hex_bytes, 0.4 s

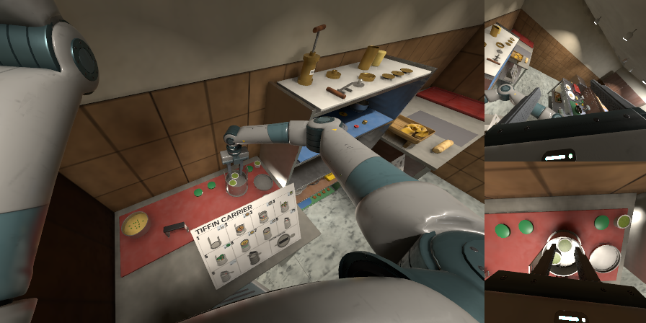R -37 694 535, 0 100 0, 95 0 30, 47. L 10 -184 218, 97 24 2, 21 -77 -60, 128. Head -15 48. Camera 806, 0 75 67, 100 0 0

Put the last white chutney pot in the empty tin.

7F780466B800800800A23800800800800800800000800800
